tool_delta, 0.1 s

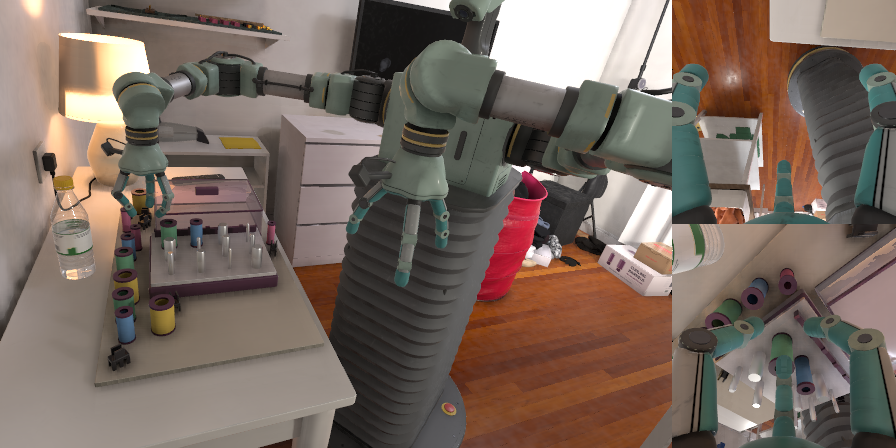R -361 422 807, 0 100 0, 73 0 69, 44, tips 0 -30 147, 26 15 146, -26 15 147. L 135 285 523, 0 100 0, -82 0 57, 142, tips 0 82 147, 71 -41 147, -71 -41 147. Base. Camera 553, 6 45 89, 99 -14 0

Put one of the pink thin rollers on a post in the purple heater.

R530486527499501500501t500500500i499500500m500500500 L500500500500500500500 B500500500
